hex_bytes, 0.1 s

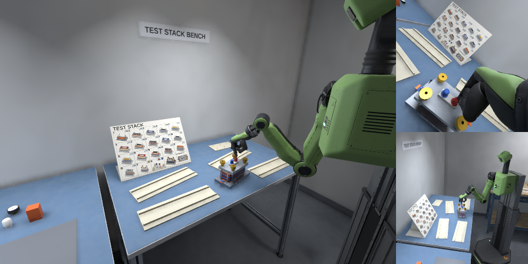R 208 421 863, 0 100 0, -78 0 62, 0, tips 21 44 80, 17 48 125, 6 44 75, -10 40 66. Base. Camera 559, 0 32 95, 100 -1 0

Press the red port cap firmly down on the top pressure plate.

7FB80B824800800800FFF800800800800800800800800800800800800800800800
